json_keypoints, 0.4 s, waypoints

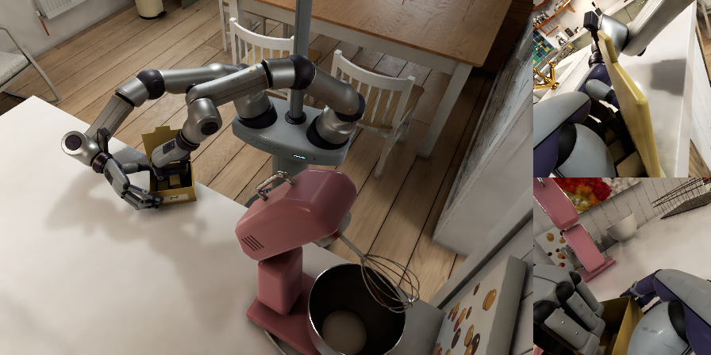R 599 -208 47, -49 75 -43, 84 55 0, 106, tips 16 -14 135, 28 115 137, 5 104 138, -17 105 134. L 554 -187 50, 2 -3 -100, -55 84 -3, 20, tips 16 -22 137, 25 -80 138, 5 -36 98, -11 -31 88. Camera 1096 345 902, -58 -25 -78, -39 92 0
{"right": {"points": [658.5, -298.7, 98.8, 546.7, -242.4, 46.9, 652.0, -173.9, 46.6], "thumb": [16.5, -14.4, 134.6], "index": [28.4, 114.9, 137.2], "middle": [5.5, 104.4, 138.3], "ring": [-16.6, 104.9, 133.9]}, "left": {"points": [552.4, -184.1, 170.1, 543.3, -170.6, 49.5, 565.2, -204.1, 50.8], "thumb": [16.1, -21.6, 137.0], "index": [25.1, -80.2, 138.4], "middle": [5.5, -36.2, 98.4], "ring": [-10.9, -30.9, 87.9]}}

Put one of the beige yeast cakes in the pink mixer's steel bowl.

{"right": {"points": [658.1, -299.5, 99.6, 552.1, -239.1, 47.7, 646.7, -178.2, 47.3], "thumb": [16.9, -3.7, 137.5], "index": [27.3, 110.7, 138.5], "middle": [5.5, 100.1, 138.2], "ring": [-16.7, 103.1, 134.0]}, "left": {"points": [551.6, -182.1, 154.1, 542.4, -168.6, 33.5, 564.6, -202.4, 34.8], "thumb": [15.8, -21.0, 136.1], "index": [24.6, -80.0, 138.3], "middle": [5.5, -36.1, 98.5], "ring": [-10.9, -30.5, 88.0]}}
